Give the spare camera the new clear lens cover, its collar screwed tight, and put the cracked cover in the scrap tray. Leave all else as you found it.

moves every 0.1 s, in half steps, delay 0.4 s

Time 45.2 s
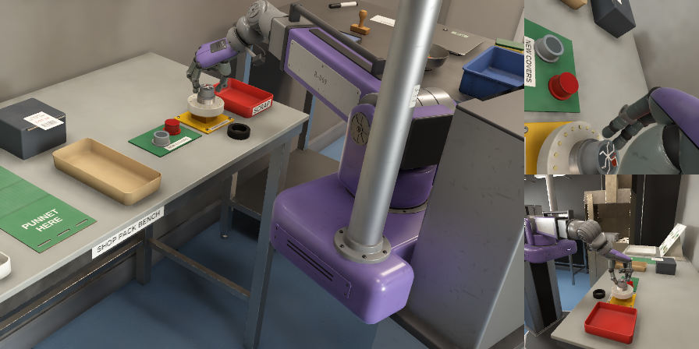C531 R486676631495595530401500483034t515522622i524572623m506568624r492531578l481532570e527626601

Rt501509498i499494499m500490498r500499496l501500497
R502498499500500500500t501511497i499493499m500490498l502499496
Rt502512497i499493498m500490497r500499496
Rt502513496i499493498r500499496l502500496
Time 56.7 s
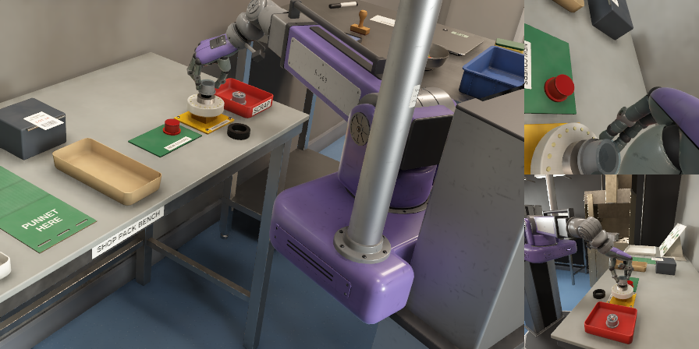C531 R486673631495596529401500483029t515523622i524568623m507566623r492529564l483531556e526624602

R501506497
R501504497
R502498499
hold
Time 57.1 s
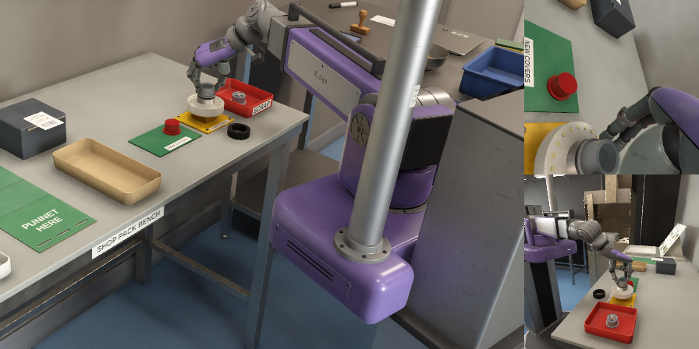C531 R486675631495596529401500483029t515523622i524568623m507566623r492529564l483531556e526626602

hold
hold
hold
hold
Rt501514497
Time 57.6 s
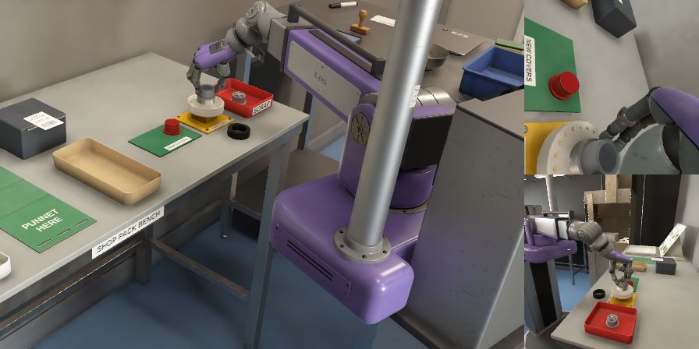C531 R486676631495596529401500483031t515522622i524569623m507568623r492529564l483531556e526626602

Rt501507499i499497500m500497499r500500499
Rt500500499i500501500m500501500r500500499
Rt500499500r499500500
Rr499500500
Rt500499500i500501500m500501500r500500499
R500496500t500499500i500502500m500502500r500500499
R502480499t500495500i500506500m500506500r500500501l500500501
R505464496498500501500t500493500i500509500m500510500r500501505l500499505
R528460483491502499500t500491500i500511500m500512500r500501506l500500509
R555466468484504497500t500490500i499512500m500512500l500500508
R575490458478506496500t500489500i499512500m499512500r500501503l500501508
R578520455476506497500t500491500i500509500m499510500r500501503l500501506
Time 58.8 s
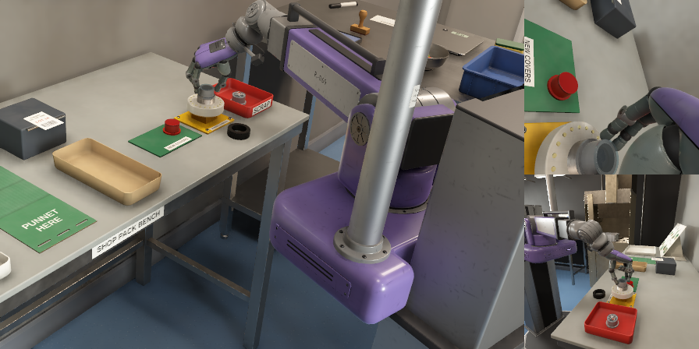C531 R486673631495596529401500483039t515519622i524573623m507572623r492529565l482531557e527623602

R572550461476506497500t500496500r500501503l500502505
R558568469478506496500i500502500r499501503l501501502
R534568481482504497500r499501503l501501502
R516556491486504496500
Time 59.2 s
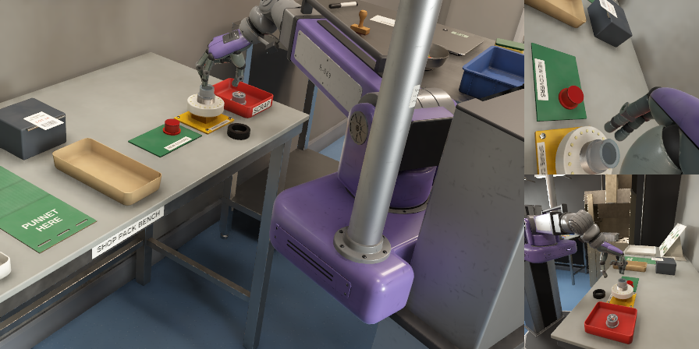C531 R500670622497599515401499487069t515505622i524589623m506589623r492530573l482531567e538621599

R508532498491502497500
hold
hold
hold
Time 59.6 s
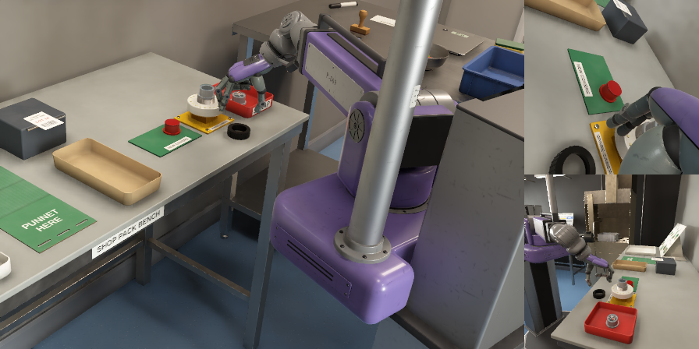C531 R508684617499600501400500491072t515504622i524591623m506591623r491532577l482532570e543632599

R500516500t500502500i500498500m500498500
R500532500t500506500i500495501m500495500
R499536498t500509500i500492500m500492500
R500530500t500511500i500490500m500490500
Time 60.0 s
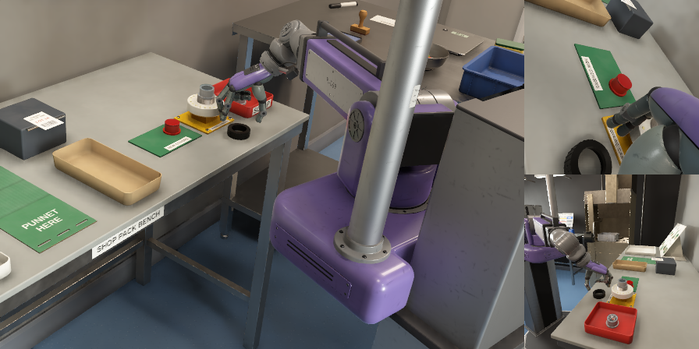C531 R508685617500600500400500491072t515504622i524591623m506591623r491532578l482532570e543633600

R500520500i500490500m500489500
R500510500t500506500i500490500m500489500
R502504499t500495500i500499500m500498500
Rt500500499i500499500r500499499l501500500
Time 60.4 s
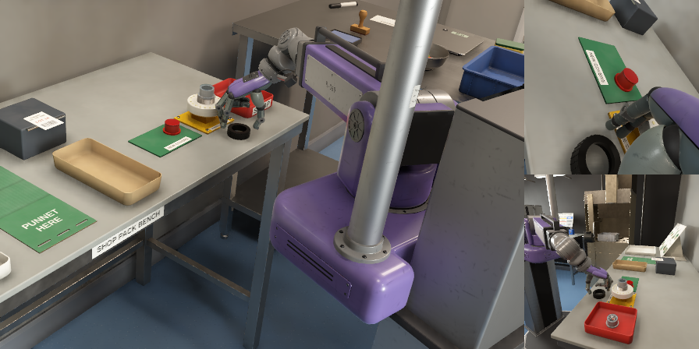C531 R508692617500600500400500491060t515511622i524584623m506585623r491532578l482532570e543639600

R502502499t501508499i499498500m500498499r500499496l501499497
Rt501511498i499495499m500495498l502499496
Rt500509499i499494500r500499496
Rt500512498i500490499m500490498r500499496l502500496
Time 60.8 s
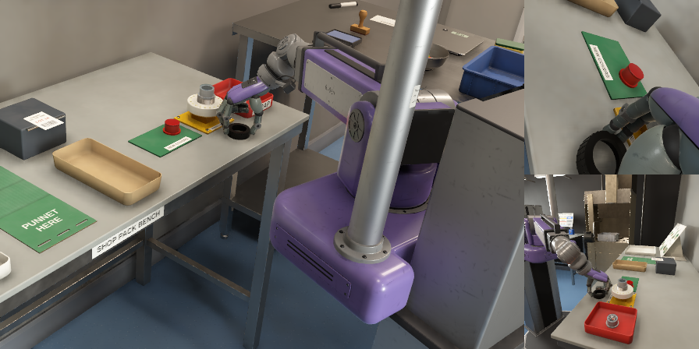C531 R508694617500600500400500490052t515512622i524578623m506578623r491532578l482532570e543640600

Rr500499496l501500496
Rt500513498r500499496
R500496500r500499496l501500496
R500484500r500499496l501500496
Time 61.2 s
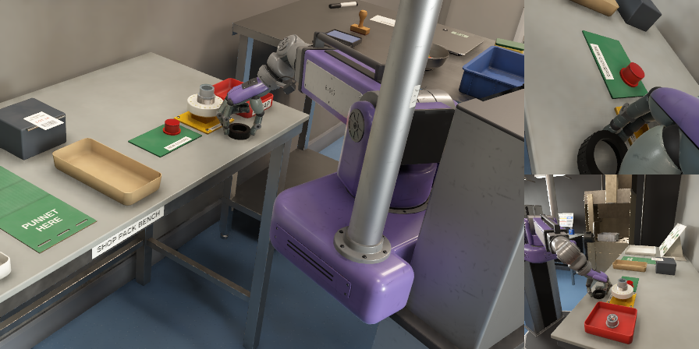C531 R508694617500600500400500491049t516514622i523577623m506578622r491531574l483531566e543640600

R502470499
R502456499500498500500r500500496l500500497
R499446503500496500500r500500496
R488428508500494500500
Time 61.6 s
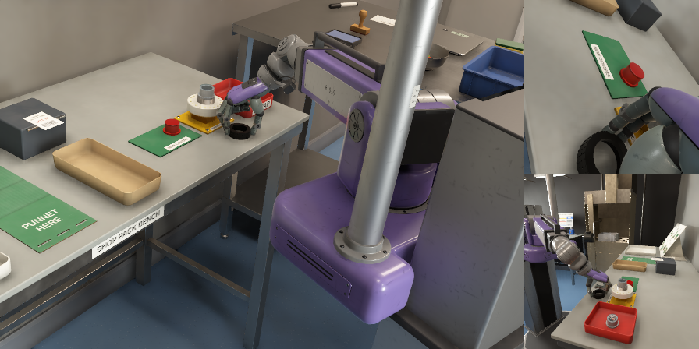C531 R508694617500600500400500491048t515514622i524576623m506576623r492529570l483531561e543639600

R478414515500492500500r500500496
R460418527500490500500
R442430537501490502500
R430456545499490503500
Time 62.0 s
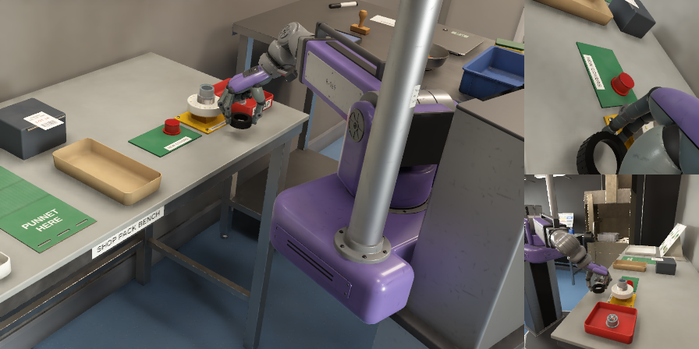C531 R507681618500600500401500488048t515513622i524576623m506576623r492529566l483531557e542629601

R427480548498490501500
R441506539500492500500
R462522525
R485518511501498502500
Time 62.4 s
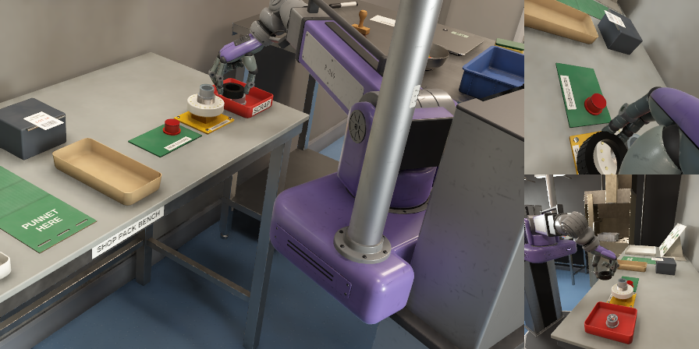C531 R496666625500600500402500481048t515513622i524576623m506576623r492529564l483531556e532618611

hold
hold
hold
R499502496t502514497
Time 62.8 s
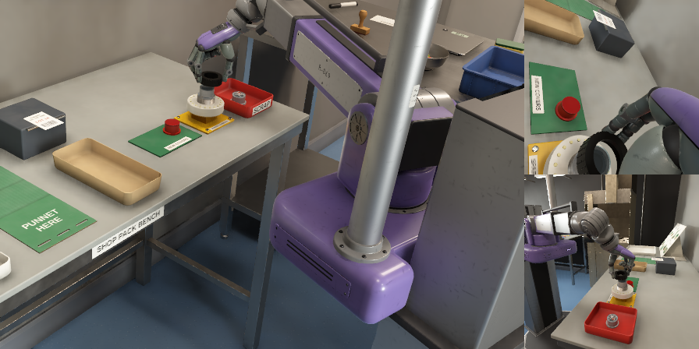C531 R486669632500600499403500477048t515513622i524576623m506576623r492529564l483531556e523620619

R496506495
R496510495
R499514498
R502514499
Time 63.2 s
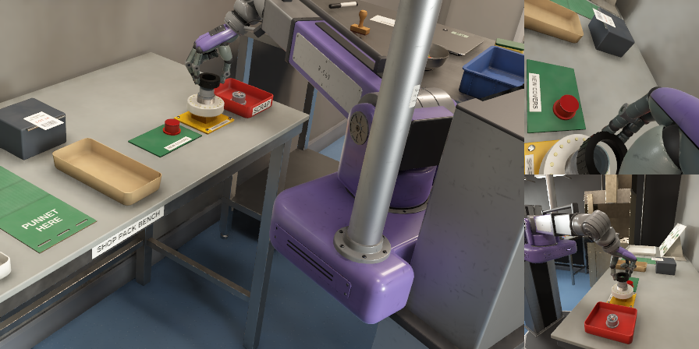C531 R486670631500600500403500476048t515514622i524576623m506576623r492529564l483531556e523620619

R502510499
hold
hold
R502498499
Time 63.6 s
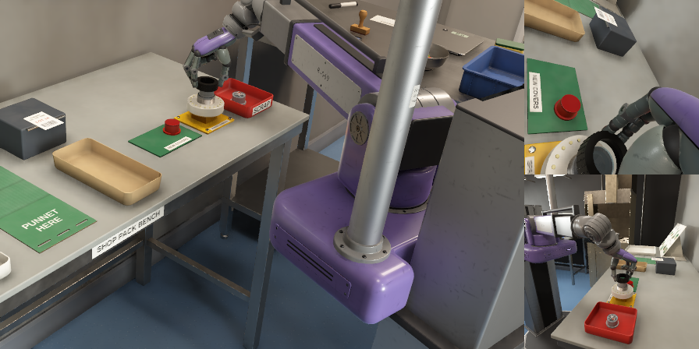C531 R485672631500600500403500476048t516514622i524576623m506576623r492529564l483531556e522623618

Rt499514497i498492499
hold
R503500501
R503502501
R503502501
R502504499
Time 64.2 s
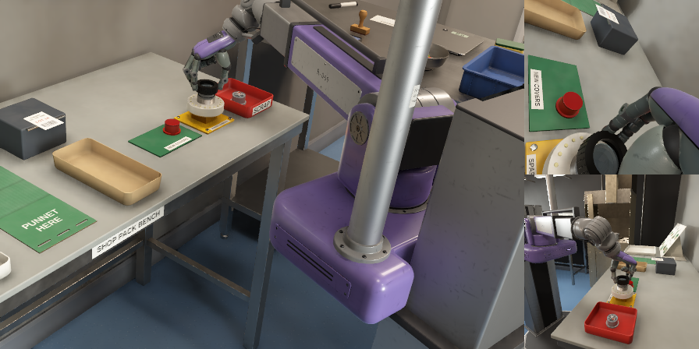C531 R486673631500600500403500476048t516514622i524576623m506577623r492529564l483531556e522623618

R502506499
R502506499
R502508499
R500512500
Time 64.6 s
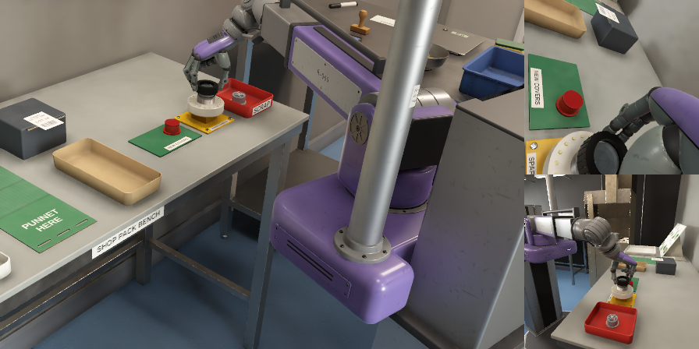C531 R486674631500600500403500476048t515514622i523576623m506577623r492529564l483531556e522624619

R500512500
R500496500
hold
hold
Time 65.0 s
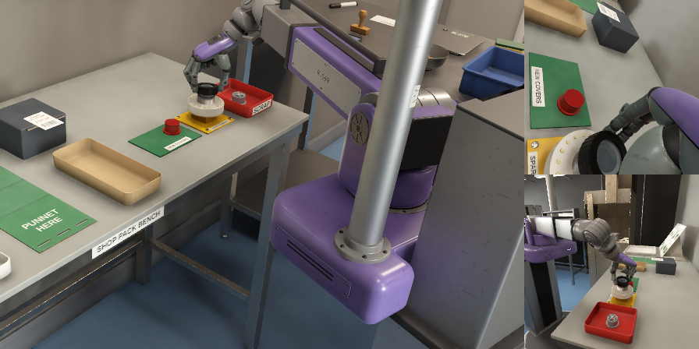C531 R486675631500600500403500476048t515514622i523576623m506577623r492529564l483531556e522625619

hold
R502498499
hold
hold
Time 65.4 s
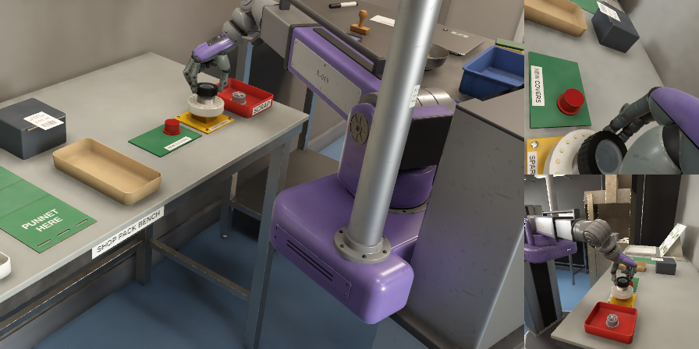C531 R486675631500600500403500476048t515514622i523576623m506577623r492529564l483531556e522625619

R503498497
hold
R503504497
R502508499
R502508499
R502508499
R502508499
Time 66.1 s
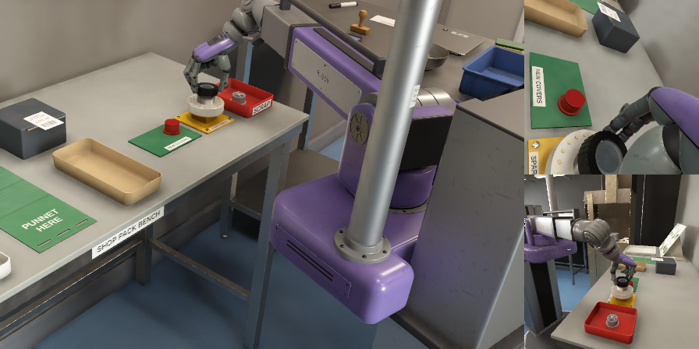C531 R486676631500600500403500476048t515514622i523576623m506577623r492529564l483531556e523625618

hold
R502502499
hold
hold
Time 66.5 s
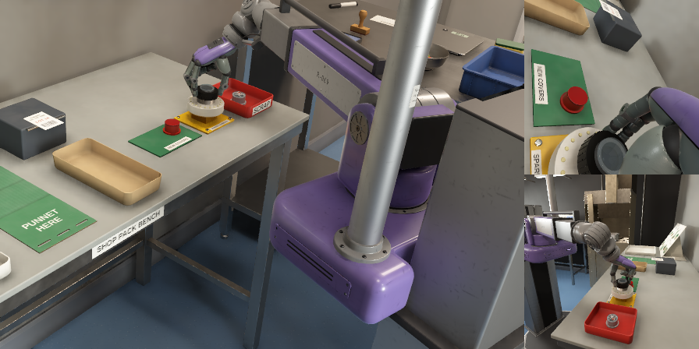C531 R486678631500600500403500476047t515515622i523576623m506577623r492529564l483531556e523627618

R503500501500510500500t500515497i500490499m500490498l501500501
R503500503500526500500t500518496i500489499m500488498
R503502503502558499500t500519496i499488499
R503502503501590497500
R504502501500606500500
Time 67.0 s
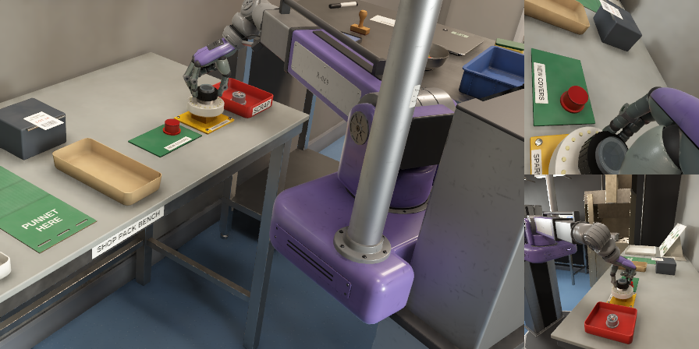C531 R486678631500600500402500479047t515515622i524576623m506577623r492529564l483531556e523627618

R504502501500610500500
R504502501502608499500
R504502501501608497500
R504502499501608497500
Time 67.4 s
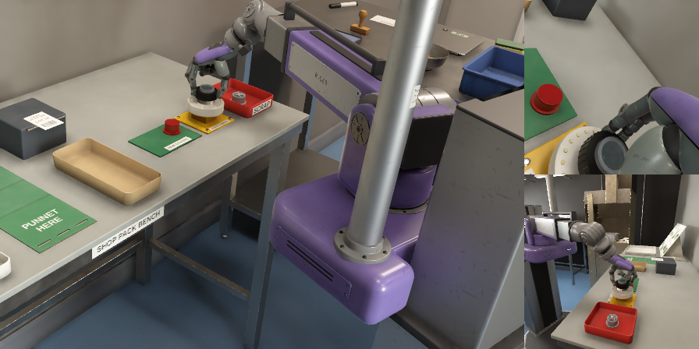C531 R486678631500600499412500547047t515515622i525576623m506578623r492529564l483531556e525627602

R504502499501610497500
R504502499501610497500
R504502499499610498500
R504502499499612498500
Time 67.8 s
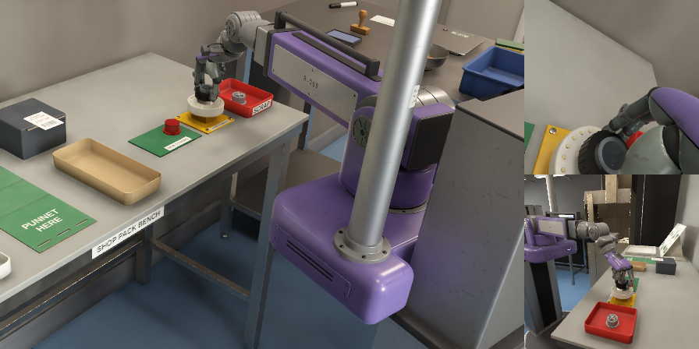C531 R486678631499600499462501593047t515515622i525576623m506578623r492529564l483531556e515627587

R504502499499612498500
R504502499499610498500
R501502497497610499500
R501502497497608499500
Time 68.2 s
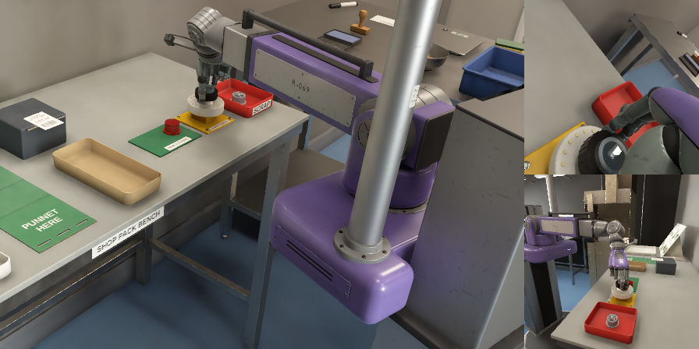C531 R486678632499600500542500591047t515515622i525576623m506578623r492529564l483531556e496627587

R501502497496602499500
R501502497496566499500
R501502497497524499500
R501502497t502518496m500487496
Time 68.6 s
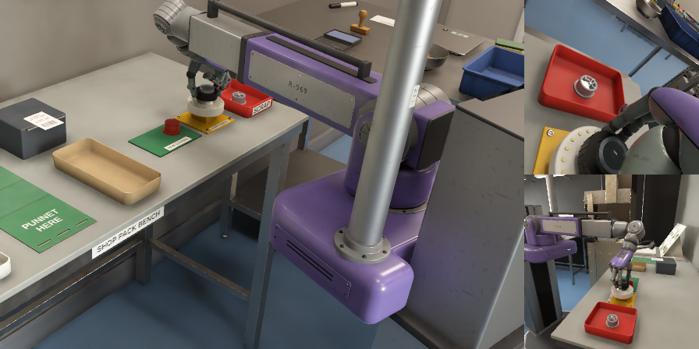C531 R486678632499600501595500532047t515515622i525576623m506577623r492529564l483531556e479627601

hold
Rt501514498i498491499m500490498r500500499
R499500498t500505500i499497500m500497500l501500500
R499498498t499500500i500501500m500501500r499500500l500500499
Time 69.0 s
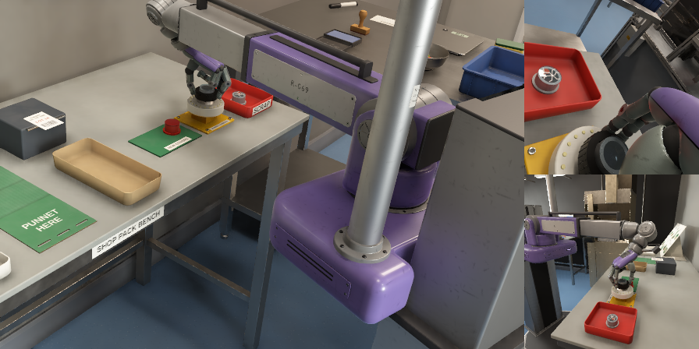C531 R486678632500600501600499503047t515515622i525576623m506577623r492529564l483531556e476627608

R499498498499498503500t499500500r499500500l499500500
R501498497501496502500t499499500m500501500r500500499l500500501
R502498499500492500500i499500500r501500500
R502498499500482500500t499497500i500502500m500503500l501500500
R502498499500450500500t499493499i500508499m500507499r500500503l500500502
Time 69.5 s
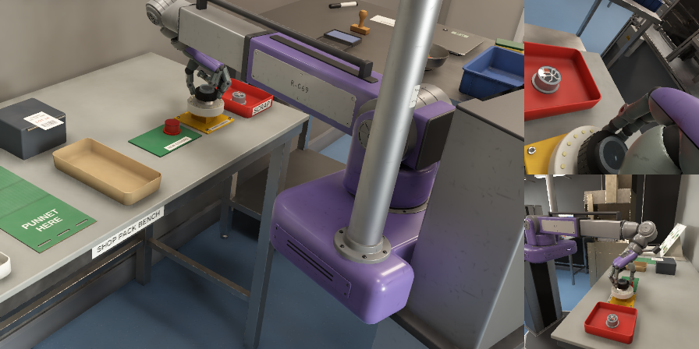C531 R486678631500600500600500503050t516514622i525578623m506579624r492529564l483531556e476627608

R502498499500416500500t500491499i500512499m500510499l500501506
R501498497500400500500t500494500i499509500r499501509l500501510
R503498497501398502500t500498500i499504500m500503500l500500506
R504498499503398501500l501500506
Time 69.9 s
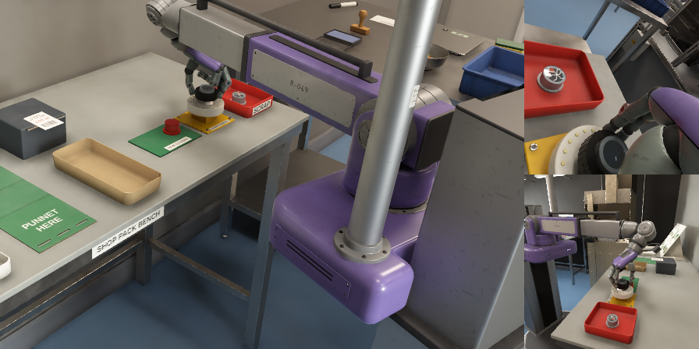C531 R486678632500600500599500515054t515512622i524580623m506581624r492529564l483531556e478627604

R504498499503398501500t500501500i500499500r500501503l500500505
R501498497501398502500r500501503
R502498499501398502500r500501503
R502498499501398504500l500501502
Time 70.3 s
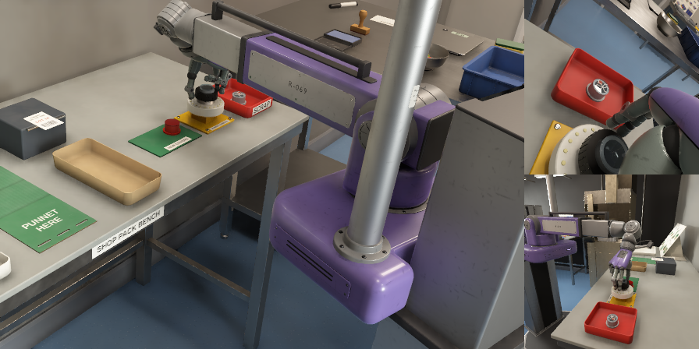C531 R486678631500600499563501577070t515505622i524590623m506590623r492530573l482531564e491627589

R504498501501398504500l500501502
R504496501501398504500
R504496501501398504500
R503498501501398502500
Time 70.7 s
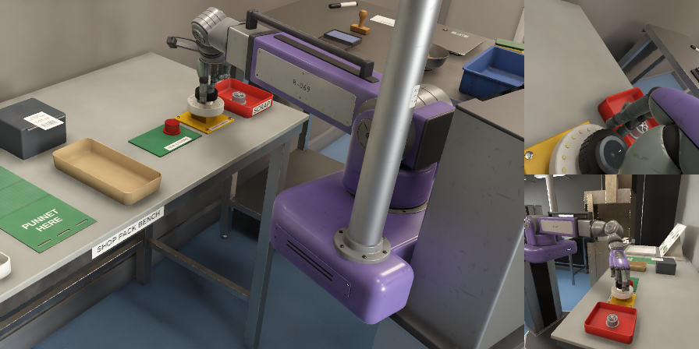C531 R486678631501600499491501600069t515506622i524589623m506589623r492531577l482531569e510627585

R501498502499398503500
R501498502499396503500
R503498501499398503500
R502498499497398503500
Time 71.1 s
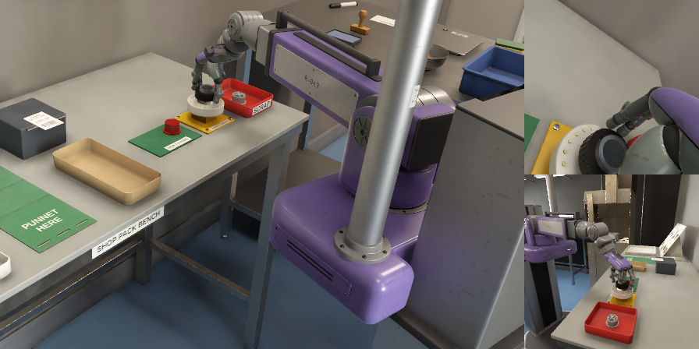C531 R486678631501600500425501566069t515506622i524589623m506589623r492531578l482532570e523627596

R503496501496396501500
R501498502498398501500
R500498500498398501500
R500498500497398499500
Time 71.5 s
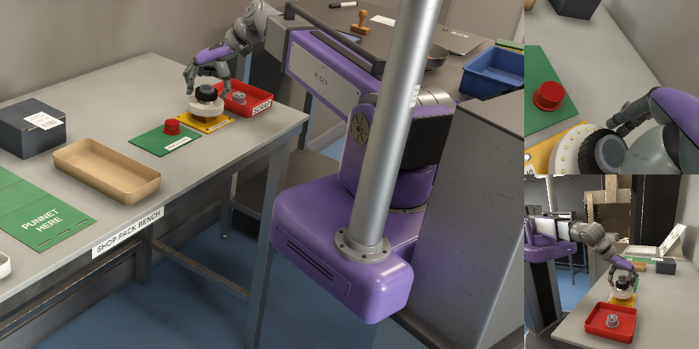C531 R486678631500600501401500486069t515506622i524589623m506589623r492531578l482532570e524627615

R500496500497404499500
R502496499497440499500
hold
R502498499
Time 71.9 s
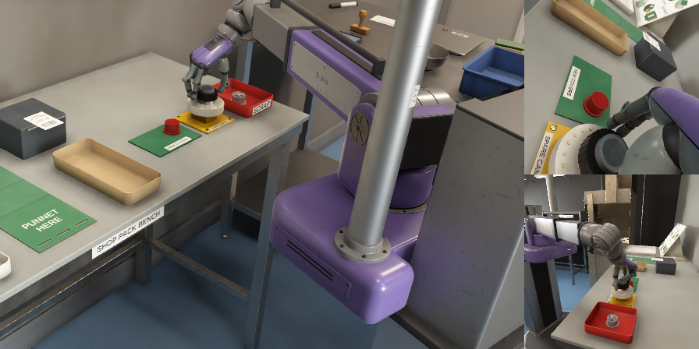C531 R486678631499600501432500427069t515506622i524589623m506589623r492531578l482532570e512627632

hold
Rt500501500i500496500m500498500
Rt500505500i500493500m500495500
Rt500508500i500490500m500492500
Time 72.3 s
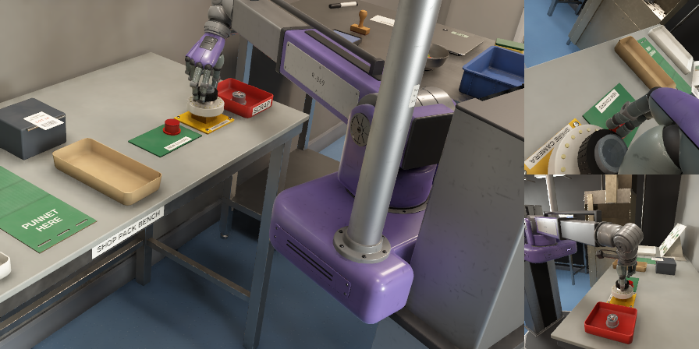C531 R486678631500600500462500408069t515506622i524589623m506589623r492531578l482532570e505627636

Rt500510500i500489500m500490500
Rt500509500i500489500m500489500
R502498499500502500500t500507500i500499500m500489500
R502498499500504500500t500499500i499498500m500499500
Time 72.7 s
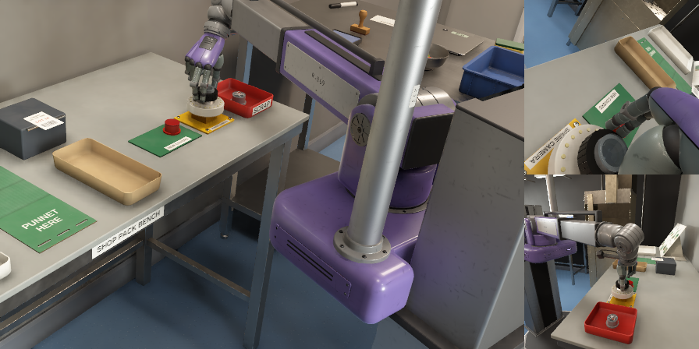C531 R486678631500600500462500408062t515508622i524584623m506586623r492531578l482532570e505627636

R503498501500508500500t501507499i499494500m500497499r500499497l501500498
R503498501500518500500t501515497i499490499m500493497r500499496l502499496
R502500499500550500500t501516497i499489499m500491497r500499496
R502500499501584502500t501519496i499485498m500487497r500499496l502500496
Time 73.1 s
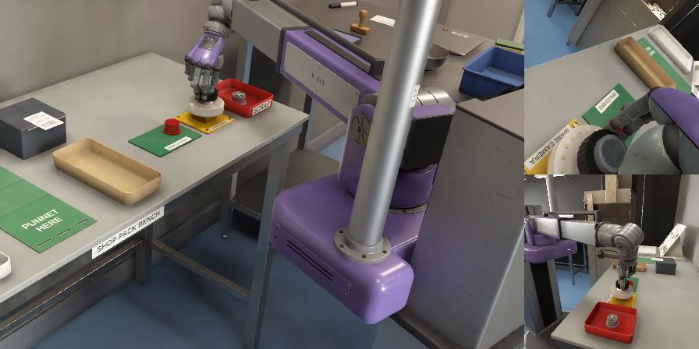C531 R486678631500600500461500408050t515514622i524579623m506578624r492531578l482532570e505627636

R502498499501598502500r500499496l502500496
R502498499500602500500r500499496l501499496
R502498499500602500500t502519496r500499496l501499496
R504498499503602501500i498487499r500499496l500499497
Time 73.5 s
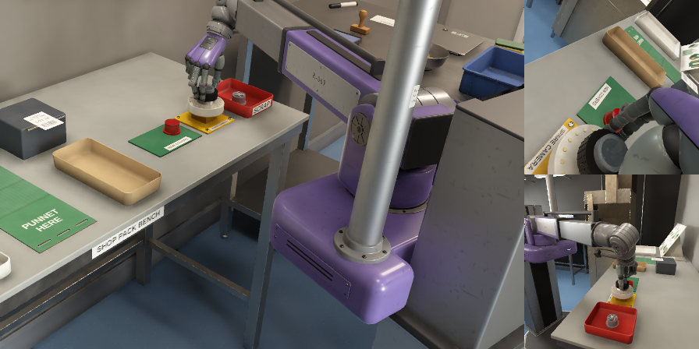C531 R486678631501600500437500422048t515515622i524578623m507578623r492530575l483531566e514627631

R504500499503604501500t503519496r500499496
R504500499503604501500r500499496l500500498
R504500499502602499500
R504500499502602499500
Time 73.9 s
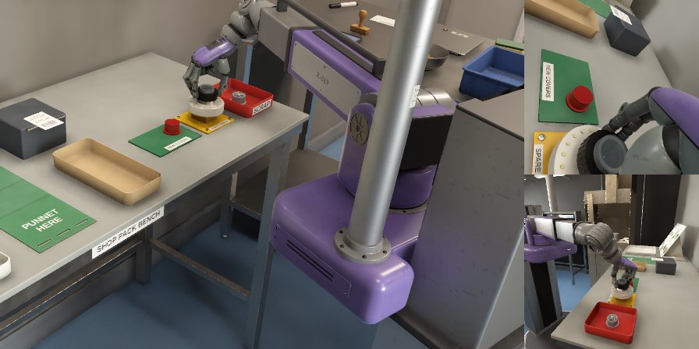C531 R486678631501600499401501486048t515515622i525577623m507578623r492529570l484530561e524627614

R501500497502602499500r500500497l500501499
R501500497502600499500
R501500497502602499500
R501500497501604497500
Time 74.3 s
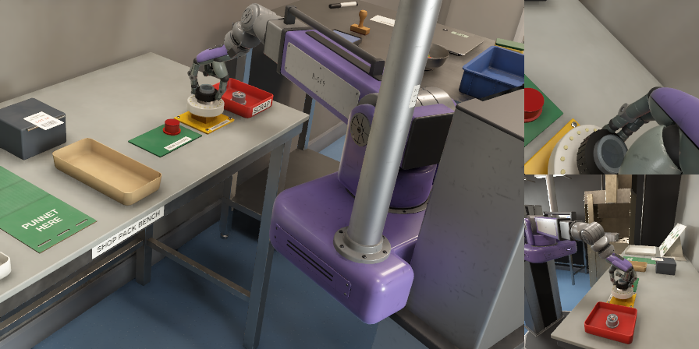C531 R486678632500600499420501560048t516515622i525577623m507578623r492528567l483530558e522627595

R501500497501602497500
R502500499501602497500r500501498
R502500499499604498500
R500500500499604498500
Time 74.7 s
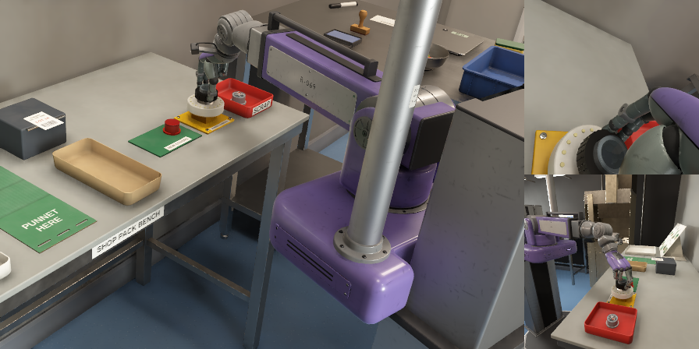C531 R486678631499600499483501599047t516515622i525577623m507578623r492528565l483531557e508627585

R500500500499602496500
R499500498497602497500
R500500500497604499500
R500500500497596499500
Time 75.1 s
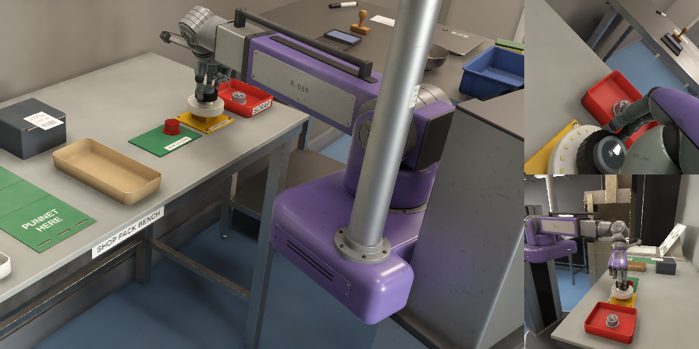C531 R486678632498600501564501577047t516515622i525576623m507577623r492528564l483531557e490627590

R500500500497560499500
R500500500497522499500
hold
hold
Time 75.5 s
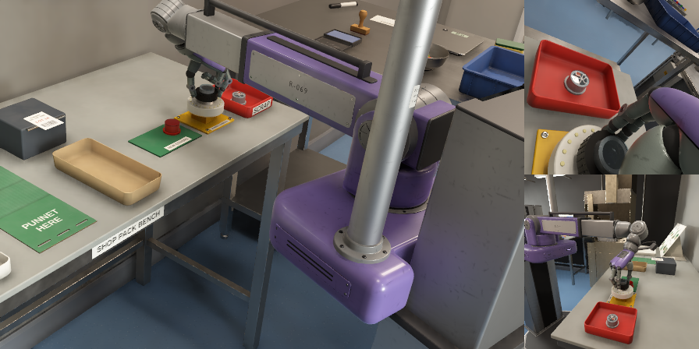C531 R486678631499600501598501520047t515515622i525576623m507577623r492529564l483531557e477627606

R500500500500498500500t503515497i498491499m499492498
Rt501505500i499497500m500497500
R500498500500498500500t500499500i500501500m500501500r500500499
R502498499498496501500r500499500
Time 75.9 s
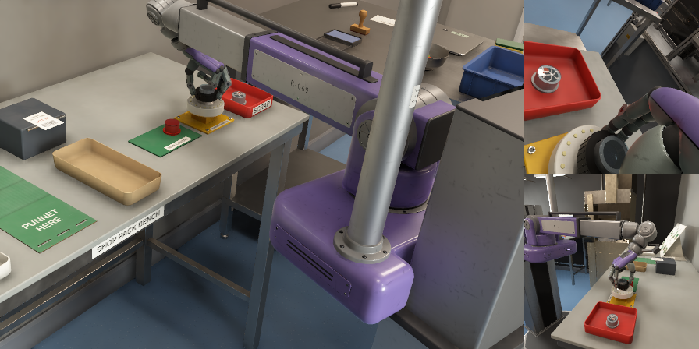C531 R486678631500600500600500503047t515515622i525576623m507577623r492529564l483531557e476627609

R502500499500492500500t500499500m500501500r499500500
R502500499500482500500t500499500i500501500r500501500
R502498499500450500500t500497500i500503500m500503500r500501500
R502498499500416500500t499493499i500508499m500507499r500500503l500500503
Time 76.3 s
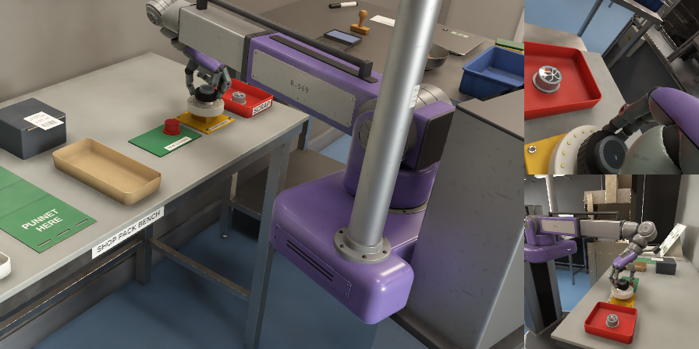C531 R486678631500600500600500505051t515513622i525579623m506579623r493528564l483531557e476627608

R501498497501402502500t500491499i499511499m500510499r499501507l500500505
R501498497501398502500t500494500i499508500m500507500r499501505l499501510
R503498497503396501500t500499500r499501503l499501506
R504498499503396501500r500501503l500501503
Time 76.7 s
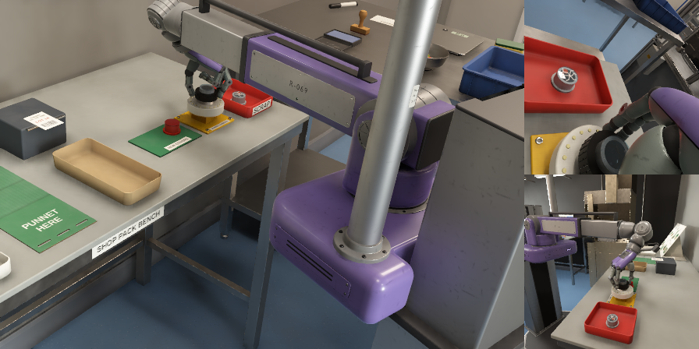C531 R486678632500600499592500539057t515510622i525582623m506582623r493529566l483531557e480627600

R501498497503396501500i500499500r500501503l500501502
R504498499501398502500r500501503l501501503
R504498499501398502500r500501503
R504498499501398502500r500501503l500501502
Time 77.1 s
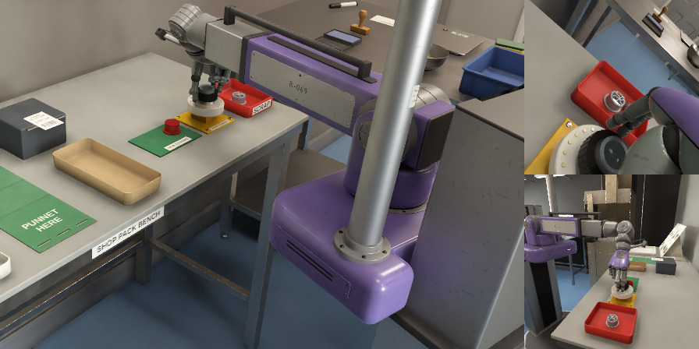C531 R486678631500600499529501596070t515506622i524590623m506590623r492530573l482531565e496627587

R504498499501398504500l500501502
R503496501501398504500r500500502l500500502
R503496503501400502500l500500503
R503498501499396503500l500500501
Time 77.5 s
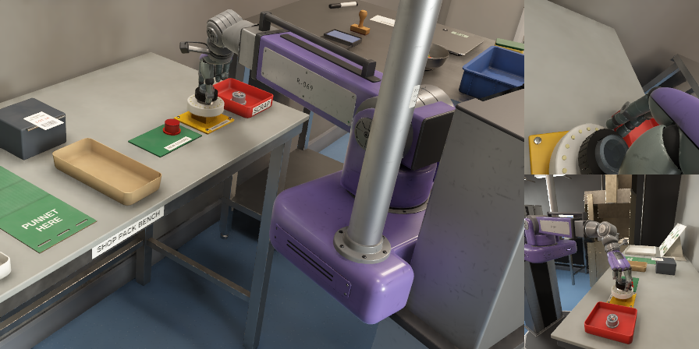C531 R486679631501600499464501593069t515506622i524589623m506590623r492531576l482532568e514627587

R500498500497396503500l500500501
R500498500499398503500
R501498502499396503500
R503498501496398501500
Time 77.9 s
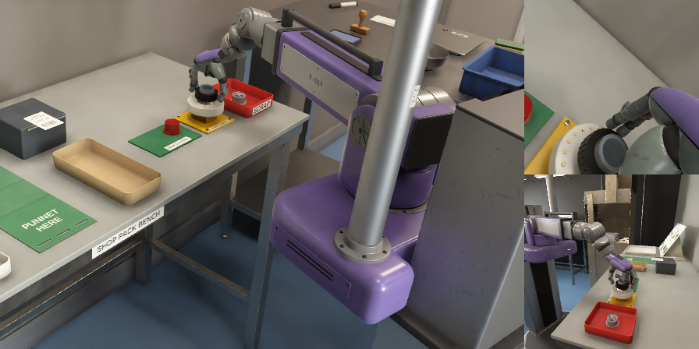C531 R486678631502600500409501542069t515506622i524589623m506590623r492531578l482532570e524627601

R502498499496398501500
R500498500498396501500
R500498500497398499500
R500496500497404499500
